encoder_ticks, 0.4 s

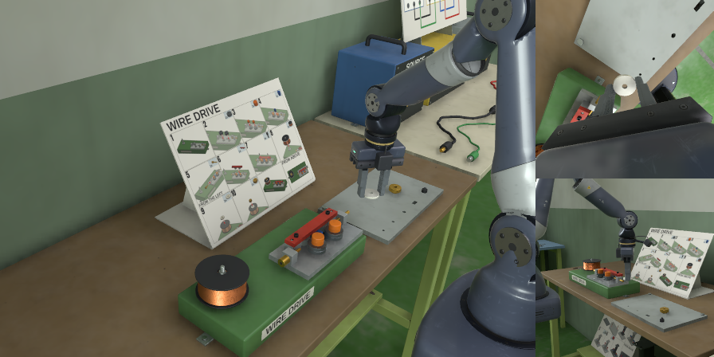R joints 19 29 100 0 51 17, 431 -129 111, 0 -1 -100, -59 -81 0, 39. Torso joints 530. Base. Camera -40 824 719, 55 -67 -49, -76 -65 4
2266,2374,3188,2044,2628,2243,39,530,0,0,2048

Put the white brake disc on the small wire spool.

2102,2347,3197,2047,2649,2296,29,530,0,0,2048
